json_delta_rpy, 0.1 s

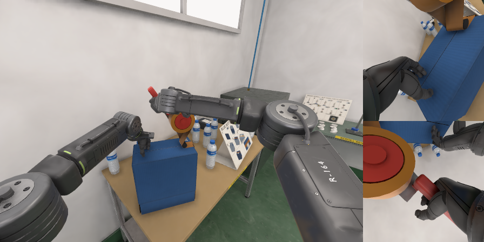R 729 -213 511, 84 -52 12, 47 62 -63, 0, tips 9 16 104, 18 29 80, 4 24 68, -7 21 69, -17 27 73. L 683 -102 310, 0 0 -100, -88 48 0, 38, tips 12 -14 104, 18 -63 105, 4 -66 105, -10 -66 102, -23 -69 92. Base. Head -23 24. Camera 136 -38 684, 84 -36 -40, -39 -92 0

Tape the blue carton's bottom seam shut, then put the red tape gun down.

{"right": {"position": {"x": -5.1, "y": -4.5, "z": 0.4}, "grip": 0.01}, "left": {"position": {"x": -5.3, "y": -4.2, "z": 0.2}, "grip": 0.50}, "base": {"forward": 4.9, "left": 3.8, "turn_left": 0.0}}
